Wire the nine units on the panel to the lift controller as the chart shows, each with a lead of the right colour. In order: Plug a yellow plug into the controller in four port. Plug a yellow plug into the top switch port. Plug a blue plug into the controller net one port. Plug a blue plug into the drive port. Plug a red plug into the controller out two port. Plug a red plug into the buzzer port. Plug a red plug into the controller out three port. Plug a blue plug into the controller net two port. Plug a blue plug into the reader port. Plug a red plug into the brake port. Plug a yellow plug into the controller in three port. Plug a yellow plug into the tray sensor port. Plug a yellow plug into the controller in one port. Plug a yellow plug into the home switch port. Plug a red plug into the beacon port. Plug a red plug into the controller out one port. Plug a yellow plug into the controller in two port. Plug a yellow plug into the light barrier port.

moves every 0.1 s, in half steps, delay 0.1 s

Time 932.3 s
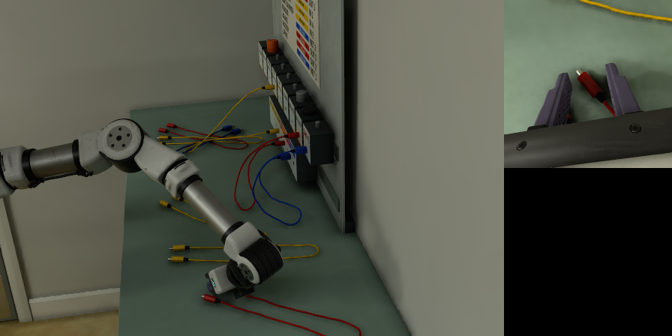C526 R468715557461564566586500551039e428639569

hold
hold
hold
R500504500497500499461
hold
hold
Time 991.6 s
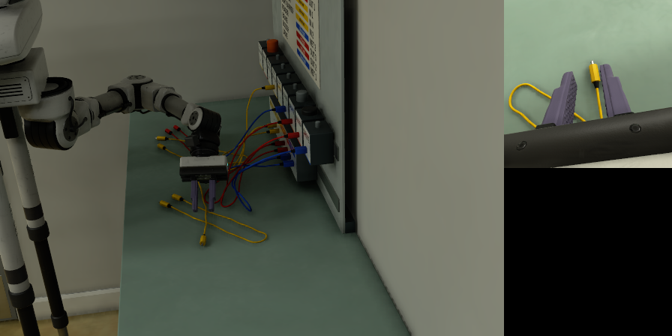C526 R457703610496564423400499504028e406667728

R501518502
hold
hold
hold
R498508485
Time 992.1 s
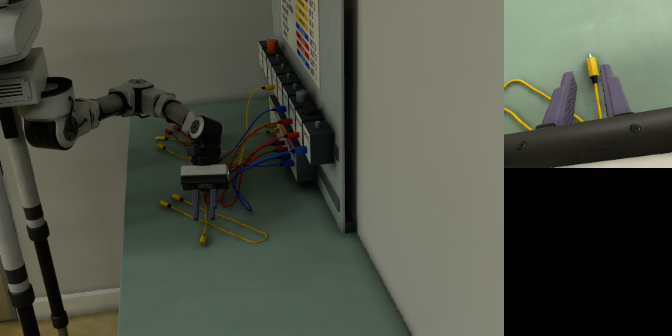C526 R457705610497564423400499504028e406668728

R495518471
R494528464
R496532468
R497532479
R498530488500498500500
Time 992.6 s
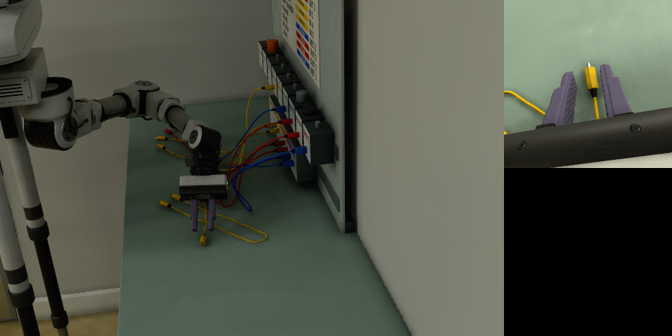C526 R456712603496564423400499504028e411670725

R498522497
R497516499499500498472
hold
R501504502
hold
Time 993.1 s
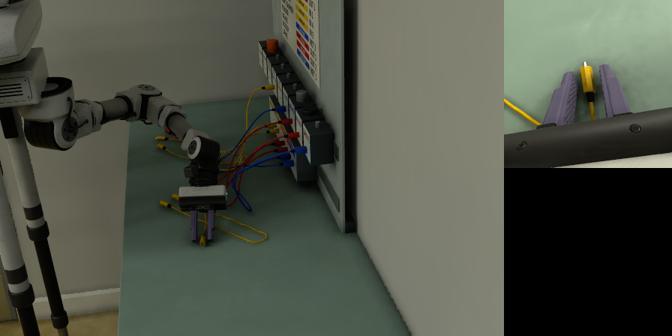C526 R456715602497564423400500504014e411671725

hold
R500504500
R500502500
R500496500
R500486500
R499460498
R501440497
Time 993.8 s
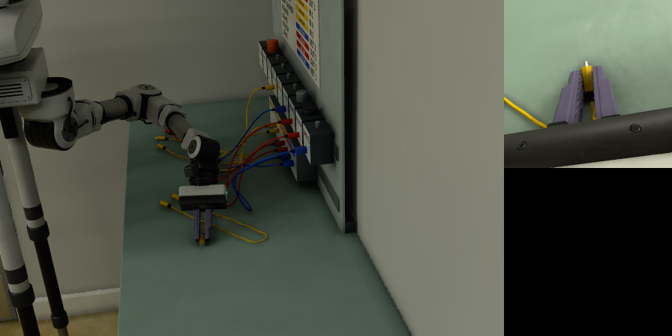C526 R456713602497564423400500503013e411670725

R501434497
R500444500
R500466500500500500500
R500486500
hold
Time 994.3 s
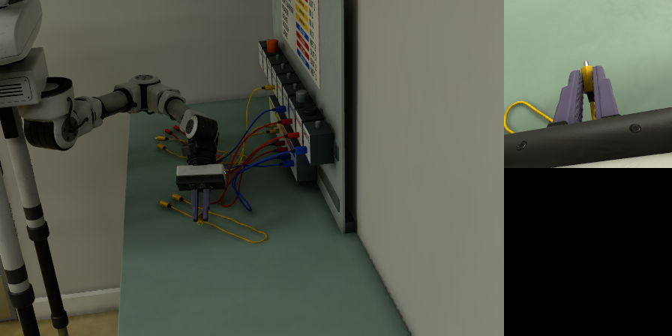C526 R456701602497564423400500503013e412664725

hold
hold
R500492500
R498482501
R498478505500498500500
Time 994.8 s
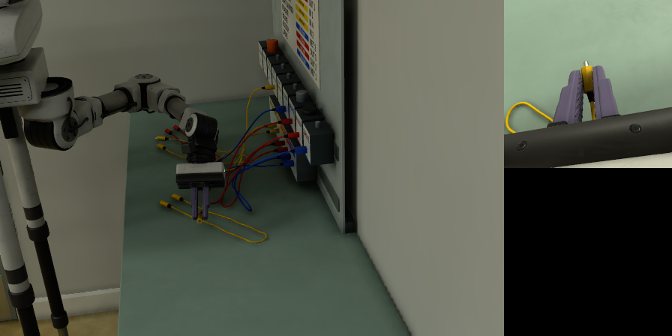C526 R456699602497564423400500503013e412663725

R500478512500496500500
R504482523500494500500
R505484534500492500500
R507484549500488500500
R507482562500484500500
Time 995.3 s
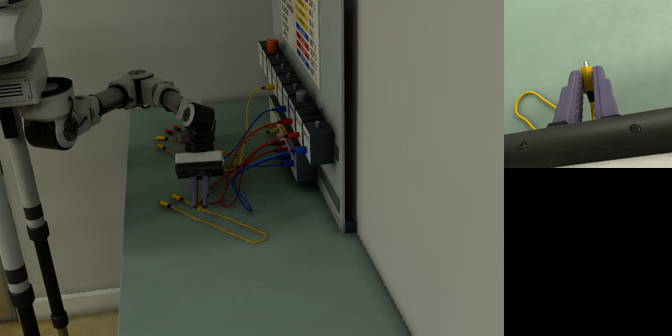C526 R457694609502564423400500497013e405661729

R508482580500480500500
R509480594501478502500
R509476610501474502500
R510474620500472500500
R511472634500468500500
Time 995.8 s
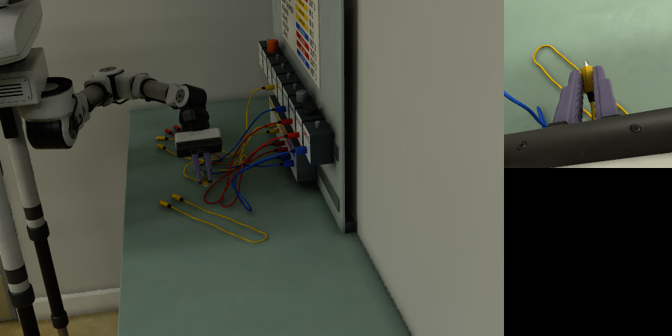C526 R459688634518564426403500476013e380660737

R511474643500466500500
R512472647500464500500
R512470647500464500500
R513470649501464502500e415486492
R514474651500464500500e430484489
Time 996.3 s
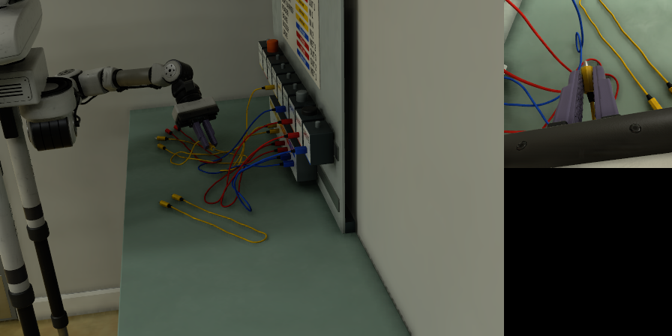C526 R462680675542564436417499444013e353660736

R518476650500464500500e444486490
R519478648500464500500
R519480648501464502500
R519478648502462499500
R517480644502462499500
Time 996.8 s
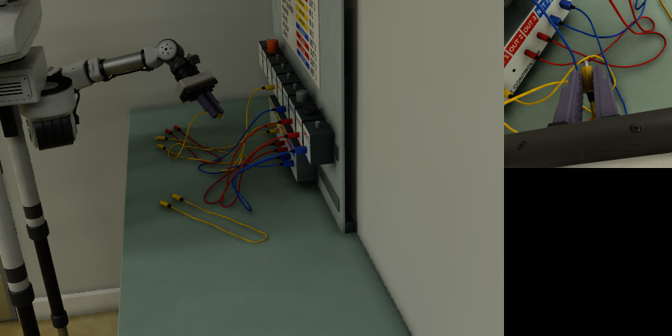C526 R466674714561564453439500421013e343657734

R516482643502462499500
R514480643500464500500
R515476645500464500500
R517476644500464500500
R519482643503462501500
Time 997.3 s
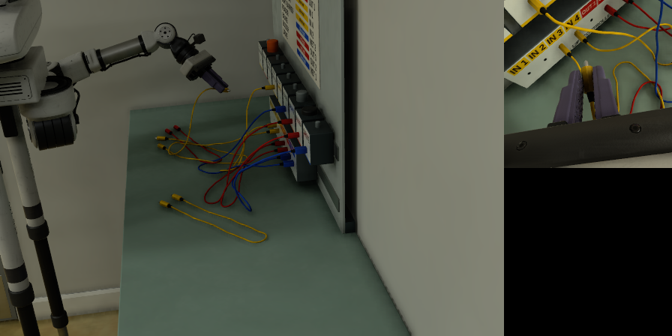C526 R469669747571564471463499407013e344652735

R518488642503462501500
R518492639502464499500
R518496634502466499500
R519500624500468500500
R516500610500472500500
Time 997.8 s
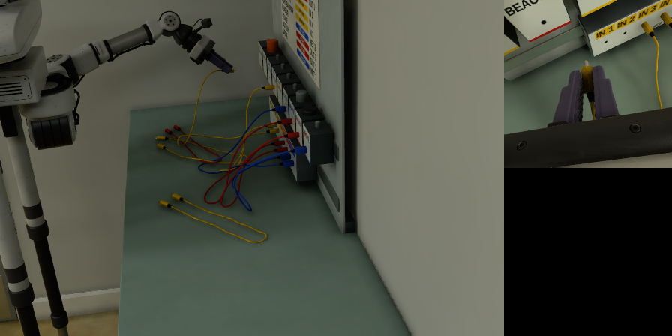C526 R473668784577564496495499400013e354649736

R513500596502476499500
R508500580503478501500
R508502567503482501500
R516506553500486500500
R528510542500490500500
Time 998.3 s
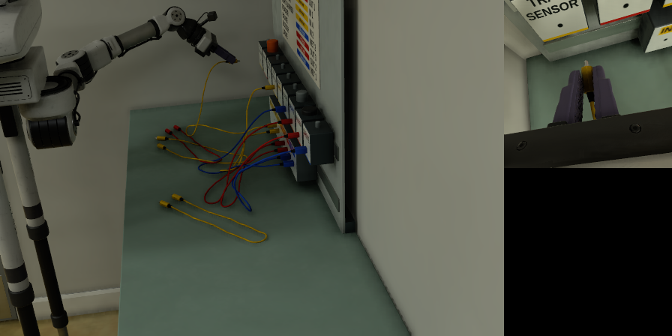C526 R475668802576564507510499401013e364647737

R544512530500492500500
R553514521
R548512512
R533510506
R517504502
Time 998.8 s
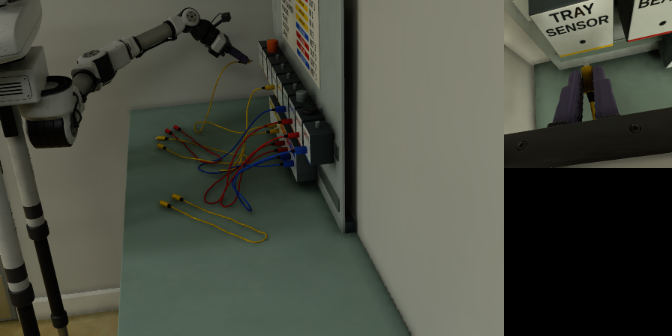C526 R485671807576564510514499401013e379648736

hold
hold
hold
R514500504
R525500504
R529500502
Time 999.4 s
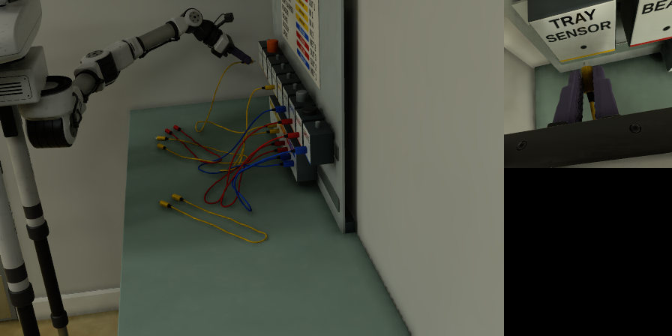C526 R488671807576564510513499401013e383648736

R522498502
R515498503
R515500503
R516500505502498499500
R518500504
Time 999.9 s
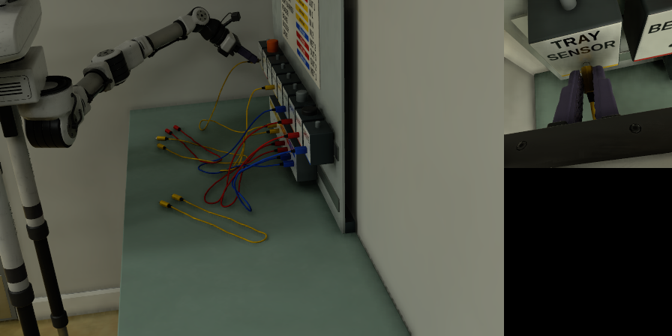C526 R492671808576565510513499401013e390647734

R523500503
R523500503
R522500502
R520500503
R514500501
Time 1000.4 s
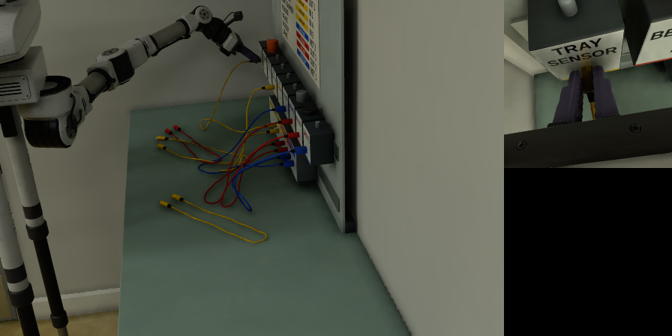C526 R493671808575566510514499401013e392646733

R512500500
hold
R512500500
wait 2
R512500500501500497515
hold
